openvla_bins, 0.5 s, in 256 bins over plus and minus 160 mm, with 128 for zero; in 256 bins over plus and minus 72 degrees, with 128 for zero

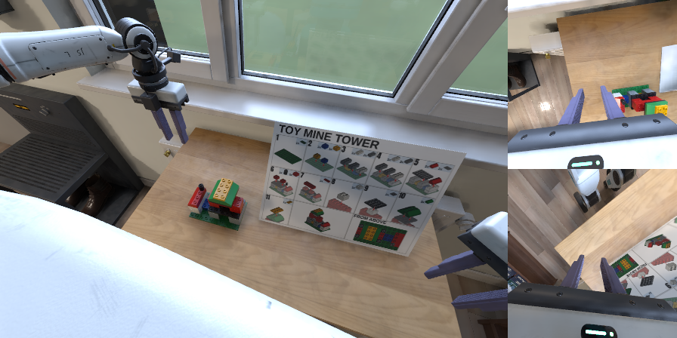R 345 209 358, 0 61 79, -46 -70 55, 40. L -231 -96 601, 0 62 78, 96 22 -18, 41. Base. Head 22 52. Camera 586, 0 -61 -79

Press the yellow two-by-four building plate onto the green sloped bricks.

128 128 128 128 128 128 81 126 127 130 128 128 128 81 128 128 128 128 128
